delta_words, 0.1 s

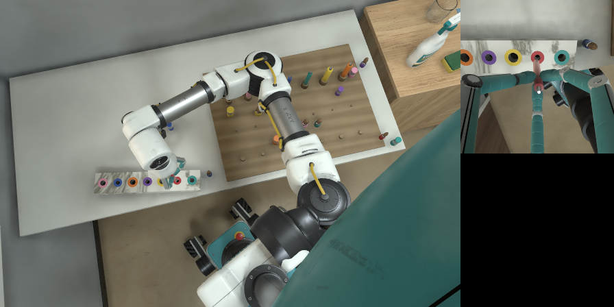R -188 1063 212, 0 100 0, 88 0 -47, 6, tips 0 -8 198, 9 5 199, -8 5 199. Base. Camera 1212, 0 97 26, 100 0 0

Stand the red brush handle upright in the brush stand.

R down 5 tipaway 0 open 14t500518493i474486488m526486487 B500500500
